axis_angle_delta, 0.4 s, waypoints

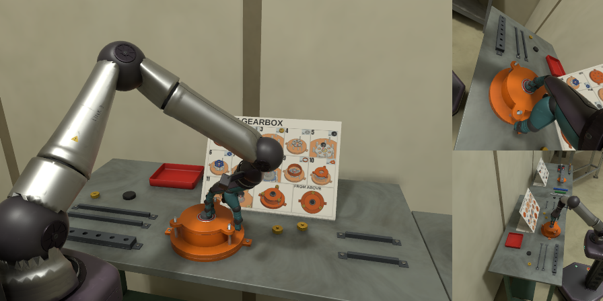R 448 -197 91, 2 1 -100, 44 90 2, 81, tips 15 0 124, 24 96 125, 6 98 125, -10 40 66, -21 39 59. Base. Camera -298 -445 586, 89 29 -36, 30 -95 -1

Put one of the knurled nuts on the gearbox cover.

position: 4.7 -5.2 0.2; rotation: -0.04 0.05 1.00 4.3; gripper: 4.6; thumb: 0.0 1.8 0.0; index: 0.0 -2.1 0.0; middle: 0.0 -2.0 0.0; ring: 0.0 0.0 -0.1; little: 0.0 0.0 -0.1
base: 0.0 0.0 0.0
